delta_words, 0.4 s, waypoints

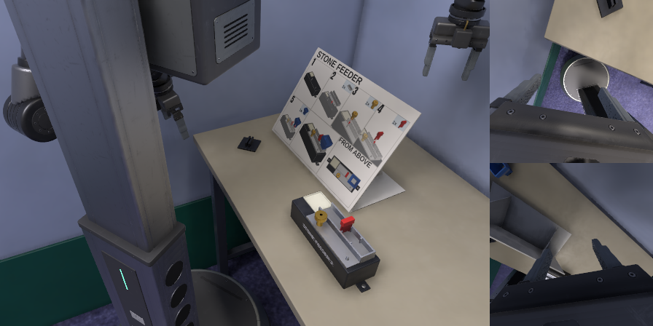R 476 416 843, 1 100 0, 96 -1 -28, 76. L -202 612 918, 16 98 11, 54 0 -84, 110. Base. Camera 739, 0 64 77, 100 0 0

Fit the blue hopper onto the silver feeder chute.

R near 2 tipaway 0 L right 0 B500500607
